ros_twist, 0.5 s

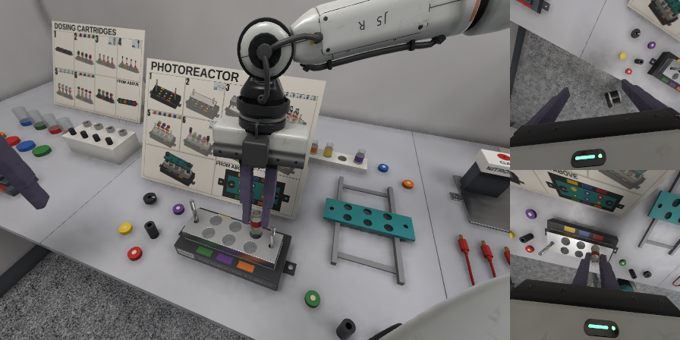R 368 -142 114, -17 12 -98, -62 -79 0, 21. L 495 225 186, 0 0 -100, -15 -99 0, 128. Base. Head -25 43. Camera 145 -35 450, 67 -31 -68, -42 -91 0

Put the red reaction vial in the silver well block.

right_twist: {linear: {x: -0.001, y: 0.000, z: -0.046}, angular: {x: 0.00, y: 0.00, z: 0.00}}
right_gripper: {position: 0.000}
left_twist: {linear: {x: 0.000, y: 0.000, z: 0.000}, angular: {x: 0.00, y: 0.00, z: 0.00}}
left_gripper: {position: 0.128}
cmd_vel: {linear: {x: 0.000, y: 0.000}, angular: {z: 0.000}}
head: {pan: 0.00, tilt: 0.00}
